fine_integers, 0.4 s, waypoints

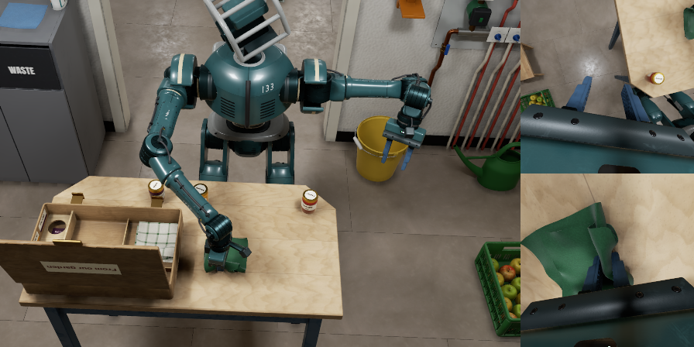R 559 -63 14, -5 1 -100, 98 -18 -5, 16. L 368 441 301, 34 -16 -92, -43 -90 0, 50. Base. Camera 1552 27 1586, -66 1 -75, -2 100 3
55888,-6322,1374,-23797,-19853,474,1584,36805,44088,30119,29298,-6602,5794,4988,0,0,0

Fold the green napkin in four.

55340,-6320,985,-23831,-19869,523,798,36885,44046,30134,29302,-6601,5784,4988,3,-17,0
